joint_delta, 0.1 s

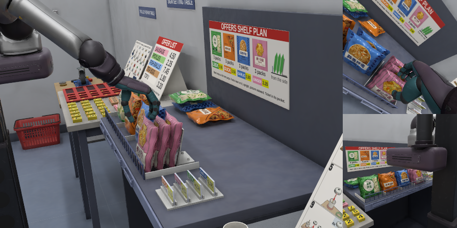R joints 100 64 49 102 -19 14 -63, 373 -379 159, 4 -4 -100, 100 3 4, 43, tips 15 17 124, 21 76 125, 4 76 125, -13 76 122, -28 77 109. Torso joints 890. Base. Camera 119 -1545 527, 27 92 -30, 95 -31 -8

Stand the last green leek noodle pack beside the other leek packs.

R512458524508515530514499t500500500i500500500m500500500r500500500l500500500 B500500500
